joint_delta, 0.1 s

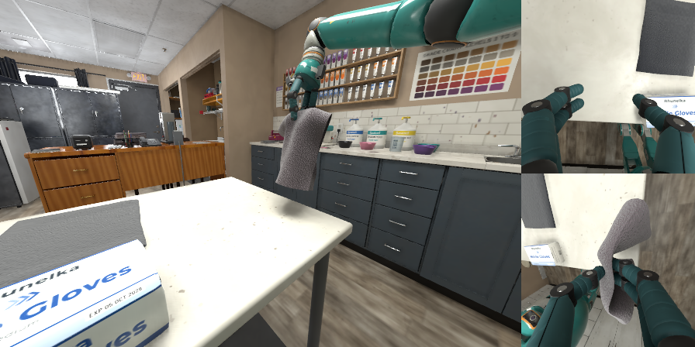R joints 90 79 -62 53 -67 107 -89, 500 -465 1117, -1 35 -94, 0 -94 -35, 3, tips 0 -12 147, 12 6 148, -12 9 148. L joints 84 76 -47 104 -91 98 -42, 499 291 1116, 29 0 -96, 1 -100 0, 70, tips 0 44 146, 12 -42 147, -12 -43 147. Torso joints 478. Head -40 14. Camera 179 -60 1083, 74 -63 -25, -65 -76 0

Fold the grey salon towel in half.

R497505497503489496492497t500516494i500488495m500487494 L500500500500500500500499t500500500i500500500m500500500 E501500
